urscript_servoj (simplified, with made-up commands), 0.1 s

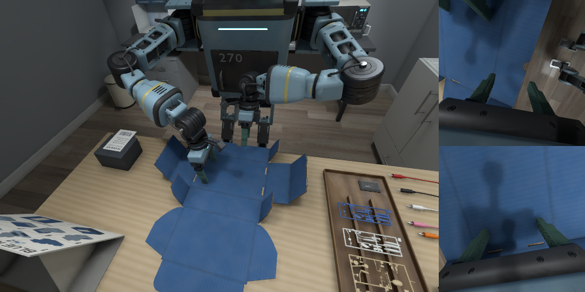R joints 99 24 -102 90 85 -65 -22, 487 -61 16, 1 18 -98, 100 -3 0, 93. L joints 99 21 -104 127 58 -86 19, 347 48 53, 28 0 -96, -96 1 -28, 64. Torso joints 472. Base. Camera 942 124 602, -69 -21 -70, -23 97 -7
right: servoj([1.7223, 0.4168, -1.7775, 1.5683, 1.4905, -1.1374, -0.3773])
right: rq_move(39)
left: servoj([1.7331, 0.3744, -1.8139, 2.2096, 1.0130, -1.5017, 0.3239])
left: rq_move(107)
set_torso([0.472])
set_base([0.000, 0.000, 0.0000])

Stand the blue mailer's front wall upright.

right: servoj([1.7093, 0.4126, -1.7861, 1.5576, 1.4810, -1.1260, -0.3807])
right: rq_move(38)
left: servoj([1.7364, 0.3753, -1.8114, 2.2078, 1.0164, -1.5018, 0.3201])
set_torso([0.471])
set_base([0.000, 0.000, 0.0001])
